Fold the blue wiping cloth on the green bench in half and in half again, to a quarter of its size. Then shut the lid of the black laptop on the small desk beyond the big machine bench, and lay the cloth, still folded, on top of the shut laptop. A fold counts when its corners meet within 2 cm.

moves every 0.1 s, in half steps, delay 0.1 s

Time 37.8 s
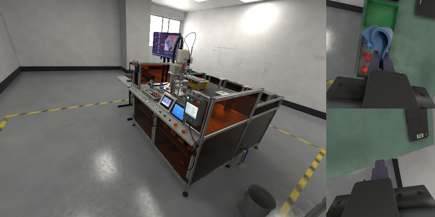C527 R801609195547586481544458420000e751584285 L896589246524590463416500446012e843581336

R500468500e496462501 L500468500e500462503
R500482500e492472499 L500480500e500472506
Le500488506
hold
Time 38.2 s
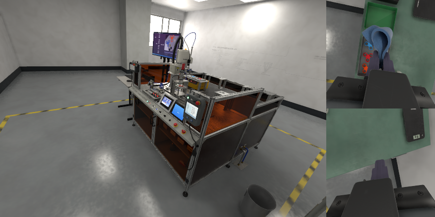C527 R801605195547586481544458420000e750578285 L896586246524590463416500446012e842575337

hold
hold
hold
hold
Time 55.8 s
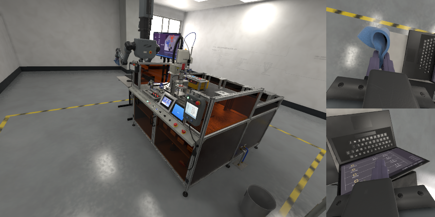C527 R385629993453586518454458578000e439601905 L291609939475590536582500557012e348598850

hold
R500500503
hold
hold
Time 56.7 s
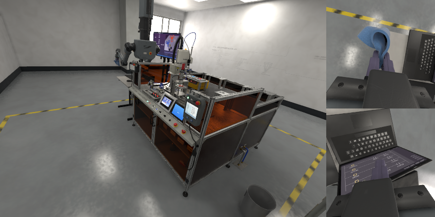C527 R394630994457588521461461583000e440604903 L291610939475590536582500557012e348600850

R593510507493536492500
R585512506493536492500
R578516504491534492500
R566522503491534492500
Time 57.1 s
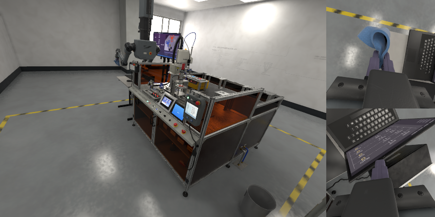C527 R411632995466591526481466592000e447608901 L291610939475590536582500557012e348600850

R554526504493534492500
R539534503493532492500
R525538502493530492500
R510540502495530494500
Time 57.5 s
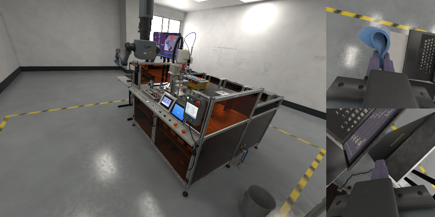C527 R422640996480594528505473596000e458612901 L291610939475590536582500557012e348600850

R499538498495526494500
R473526481
R449508465500496500500
R439492457500486500500
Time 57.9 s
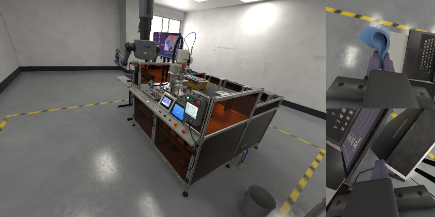C527 R419645994486595527515475596000e464613901 L291610940475590536582500557012e348600850

R442480458500484500500
R437480454501484502500
R431484451501482502500
R426496448501480502500
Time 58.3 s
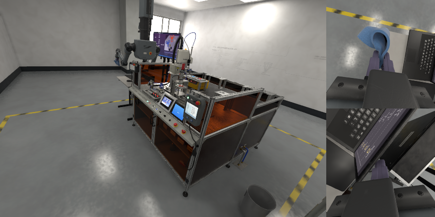C527 R405642984482595526504474596000e460614898 L291610939475590536582500557012e348600850

R423508448501480502500
R426520445501480502500
R430528447501480502500
R434538449501482502500
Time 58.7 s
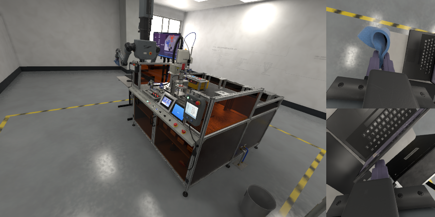C527 R389644973478594525490473596000e459614896 L291610940475590536582500557012e348600850

R435546453500484503500
R438548456500484503500
R439546457501484502500
R443550459501486502500
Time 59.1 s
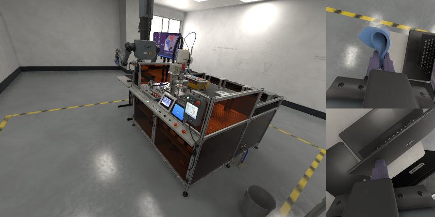C527 R373655961474594522477471593000e460613899 L291610939475590536582500557012e348600850

R447558461501488504500
R453564467501488504500
R459568472500490503500
R469568479501492502500
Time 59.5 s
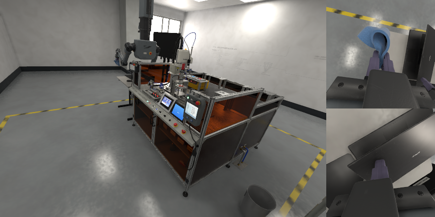C527 R364667954470593521470470591000e459612903 L291610939475590536582500557012e348600850

R476568484501494502500
R484560490501496502500
R489552494500496503500
R493540495
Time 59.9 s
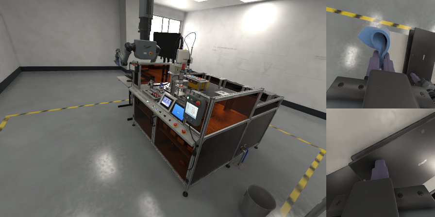C527 R359683951468593520466469589000e456610906 L291610939475590536582500557012e348600850

R495528497
R497518497
R497514497
hold
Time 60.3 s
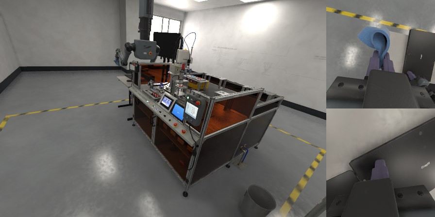C527 R358687951468593520466469589000e455609906 L291610939475590536582500557012e348600850

hold
hold
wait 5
R516466510 L540510516509494492500e525506507
R532428522 L580522531517488483500
